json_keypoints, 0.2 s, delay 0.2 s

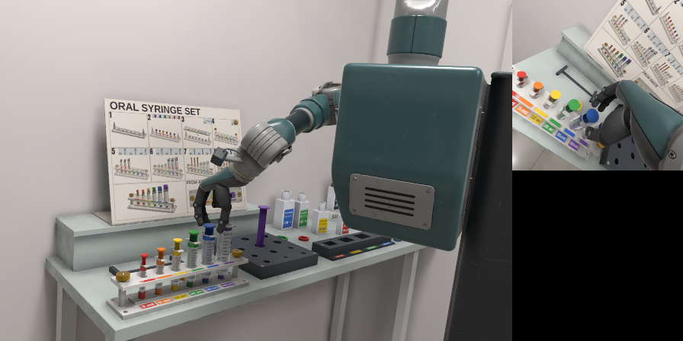R 446 -95 151, 6 -2 -100, 98 -18 6, 37, tips 15 19 125, 24 71 126, 6 70 125, -10 40 63, -22 39 58. Base. Camera -87 645 411, 50 -85 -15, -85 -52 10
{"arm": {"points": [439.5, -92.5, 270.3, 418.5, -89.4, 148.8, 474.1, -99.6, 152.2], "thumb": [14.7, 19.0, 124.6], "index": [24.0, 71.0, 125.6], "middle": [6.3, 70.3, 125.1], "ring": [-10.1, 40.0, 62.7], "little": [-21.9, 39.4, 58.1]}, "base": [0.0, 0.0, 0.000]}

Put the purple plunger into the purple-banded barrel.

{"arm": {"points": [444.6, -140.3, 289.2, 421.8, -131.2, 167.9, 477.4, -153.9, 170.7], "thumb": [15.1, 19.3, 124.5], "index": [24.0, 73.8, 125.6], "middle": [6.3, 73.9, 125.3], "ring": [-10.1, 39.6, 65.0], "little": [-21.6, 39.1, 59.3]}, "base": [0.1, 0.0, 0.000]}
